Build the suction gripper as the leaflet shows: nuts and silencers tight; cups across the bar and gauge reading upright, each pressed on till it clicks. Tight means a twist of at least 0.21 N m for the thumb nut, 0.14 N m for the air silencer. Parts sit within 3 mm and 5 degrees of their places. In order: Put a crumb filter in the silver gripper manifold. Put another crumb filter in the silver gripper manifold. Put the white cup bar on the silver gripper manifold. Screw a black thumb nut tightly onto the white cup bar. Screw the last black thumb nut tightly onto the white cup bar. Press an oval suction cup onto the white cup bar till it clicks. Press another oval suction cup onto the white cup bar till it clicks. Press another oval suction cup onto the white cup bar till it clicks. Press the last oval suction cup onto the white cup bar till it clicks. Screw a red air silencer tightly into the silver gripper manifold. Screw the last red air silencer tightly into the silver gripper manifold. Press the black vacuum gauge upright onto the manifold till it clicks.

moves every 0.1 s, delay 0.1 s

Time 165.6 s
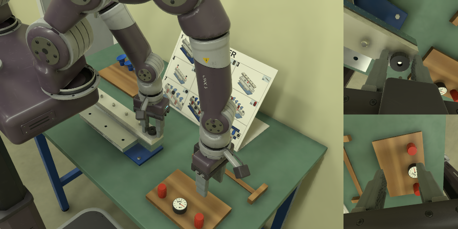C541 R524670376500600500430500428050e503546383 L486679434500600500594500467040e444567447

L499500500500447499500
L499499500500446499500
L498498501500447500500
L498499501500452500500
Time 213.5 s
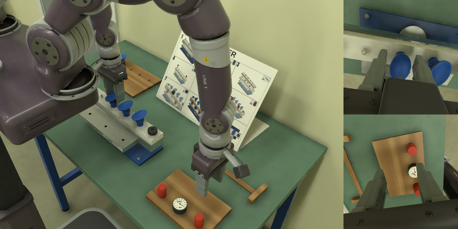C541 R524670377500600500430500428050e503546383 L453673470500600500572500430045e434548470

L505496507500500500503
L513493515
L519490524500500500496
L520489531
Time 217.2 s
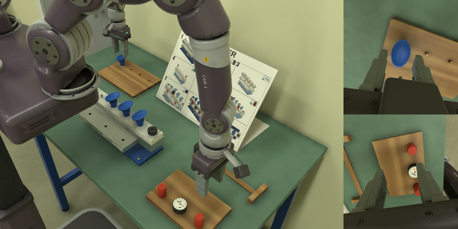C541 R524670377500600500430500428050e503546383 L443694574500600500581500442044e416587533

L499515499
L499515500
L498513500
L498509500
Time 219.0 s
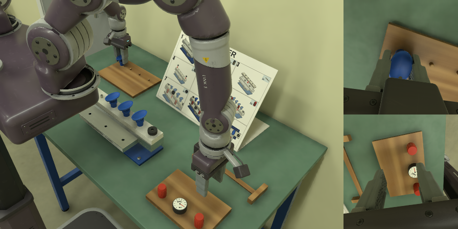C541 R524670377500600500430500428050e503546383 L443703574500600500581500441033e416597533

L500473489500501500500
L501473477499502500500
L502476465499503500500
L502481456499504501500
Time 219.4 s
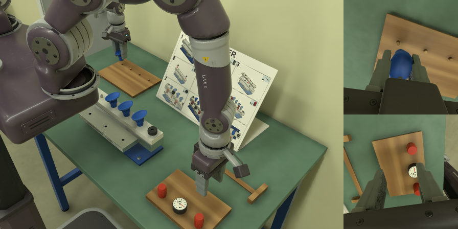C541 R524670377500600500430500428050e503546383 L443693570500600501580500440033e417583532

L502485453499505501500
L501487453499505500500
L501487454499504500500
L501486455499504500500e506479476
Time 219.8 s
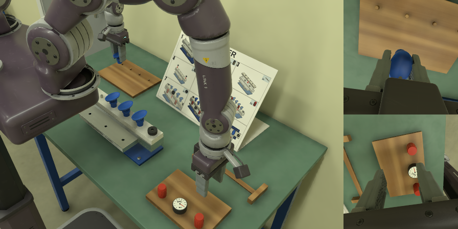C541 R524670376500600500430500428050e503546383 L444686548500600501576501434033e422566521

L501486454499504500500
L501486452499503500500
L501486453499502500500
L501486454
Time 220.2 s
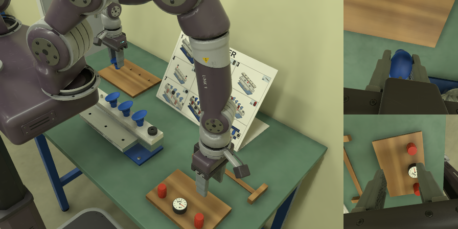C541 R524670376500600500430500428050e503546383 L445681531500600501573501431033e424559512

L501487454
L500487454
L499487454
L498489453
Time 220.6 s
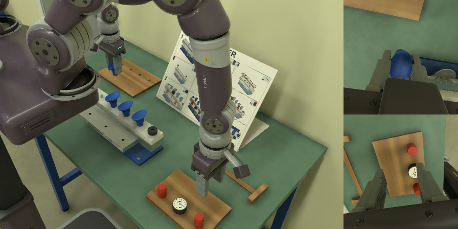C541 R524670376500600500430500428050e503546383 L446675511500600501572501431033e427551500

L493492454
L487495456
L485498459
L484501464
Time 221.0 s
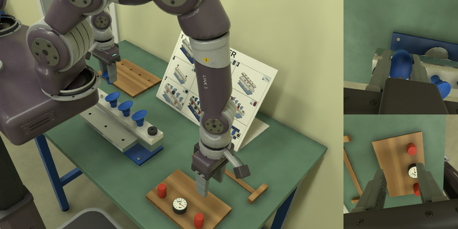C541 R524670376500600500430500428050e503546383 L443671490500600501572501431033e428546484

L487502473
L491501481
L495501490
hold
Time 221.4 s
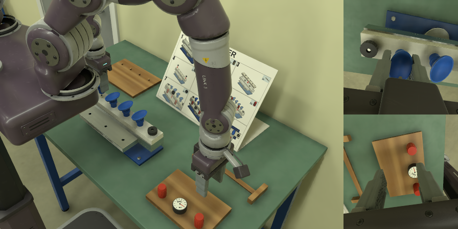C541 R524670376500600500430500428050e503546383 L439672480500600500572500431033e428545478

hold
hold
L499500500
L500502500
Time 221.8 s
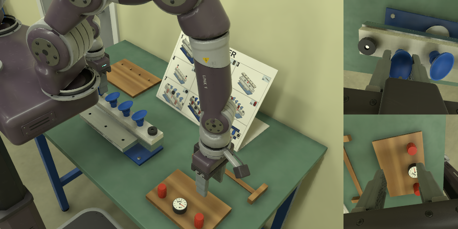C541 R524670377500600500430500428050e503546383 L438672479500600500572500431033e428546478

L500503501
L499503501
L498502500
L498502500
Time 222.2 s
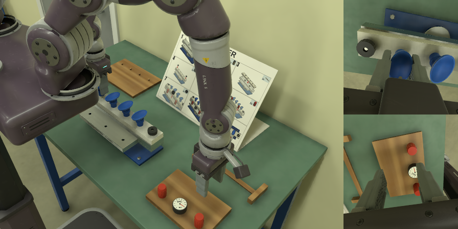C541 R524670376500600500430500428050e503546383 L439674479500600500572500431033e429547478

L498503500
L498503500
hold
hold
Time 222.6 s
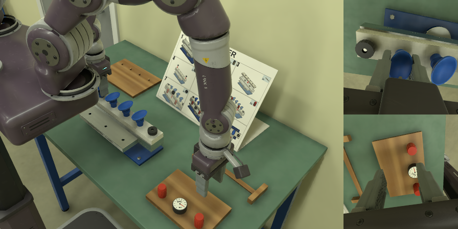C541 R524670376500600500430500428050e503546383 L439675479500600500572500431033e430548478

hold
L498502500
L499504500
L499505500
Re499500500 L499505500e508504500
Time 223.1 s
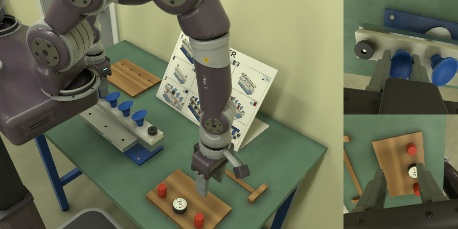C541 R524670376500600500430500428050e503546383 L439676479500600500572500431033e430549478

L499504500
L499505500
hold
hold
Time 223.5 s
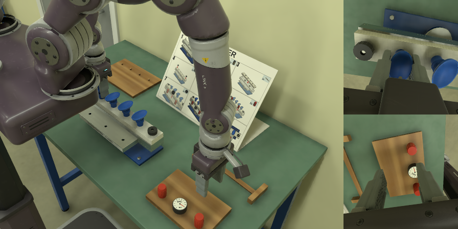C541 R524670376500600500430500428050e503546383 L439676479500600501572500431033e432550478

hold
Re499500500 L499504500e507503501
L499502500
L499500500
